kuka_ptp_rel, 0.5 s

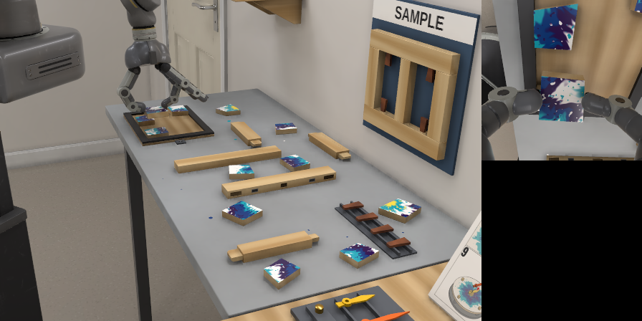R joints -12 49 1 107 -23 34 54, 550 81 885, -5 -12 -99, 79 -61 3, 40, tips 0 -32 159, 30 125 157, 0 31 161, -30 127 155. Torso joints 889. Base. Camera -577 -792 1355, 80 44 -40, 48 -88 0

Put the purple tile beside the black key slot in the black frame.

PTP_REL {A1 -1.33, A2 3.56, A3 0.42, A4 -3.55, A5 -0.85, A6 1.99, A7 -1.38}
GRIP(25.5)
